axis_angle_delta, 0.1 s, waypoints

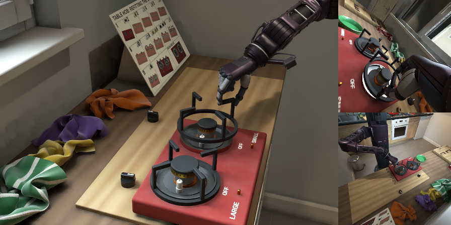R 491 50 151, 14 21 -97, 56 79 25, 22, tips 12 15 104, 12 62 105, 5 38 53, -8 35 47, -18 35 43. Base. Camera 217 849 586, 42 -76 -49, -88 -48 0

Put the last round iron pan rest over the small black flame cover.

position: 0.1 0.4 -1.1; rotation: 0.75 -0.65 -0.12 0.5; gripper: 0.7; thumb: 0.2 2.8 -0.8; index: 0.4 -2.7 -0.9; middle: 0.0 0.0 0.0; ring: -0.1 0.1 0.0; little: 0.1 -0.1 0.0
base: 0.0 0.1 0.0
